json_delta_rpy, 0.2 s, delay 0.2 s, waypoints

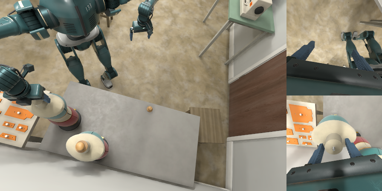R 464 -336 1171, 0 1 -100, 45 90 0, 62. L 280 308 1043, 0 0 -100, -29 -96 0, 110. Base. Camera 818 -148 1835, -22 30 -93, 53 84 15

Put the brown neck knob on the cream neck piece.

{"right": {"position": {"x": 0.4, "y": 0.6, "z": 22.2}, "rotation": {"roll": 0.1, "pitch": -0.6, "yaw": 0.0}}, "left": {"position": {"x": 13.4, "y": 10.0, "z": -15.2}, "rotation": {"roll": 0.0, "pitch": 0.0, "yaw": -0.1}, "grip": 0.65}, "base": {"forward": -0.1, "left": 0.1, "turn_left": 0.0}}
